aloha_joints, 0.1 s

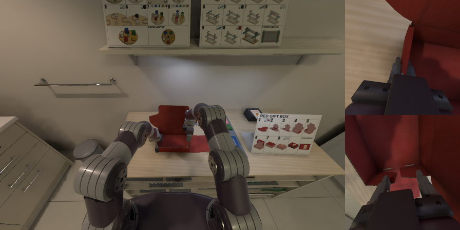R joints -8 49 14 76 -1 40 -81, 544 -121 88, 3 -1 -100, 100 1 3, 70. L joints -12 26 63 61 -59 8 68, 543 113 34, 44 2 -90, -2 -100 -4, 13. Torso joints 701. Base. Camera 23 -1 801, 72 0 -69, -1 -100 0
[-0.206, 0.460, 1.102, 1.066, -1.037, 0.132, 1.182, 0.14, -0.147, 0.850, 0.246, 1.321, -0.024, 0.696, -1.413, 0.74, 0.701, 0.000, 0.000, 0.000]

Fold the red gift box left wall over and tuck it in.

[-0.210, 0.456, 1.175, 0.977, -1.071, 0.157, 1.210, 0.09, -0.144, 0.881, 0.239, 1.294, -0.014, 0.717, -1.423, 0.75, 0.700, 0.000, 0.000, 0.000]
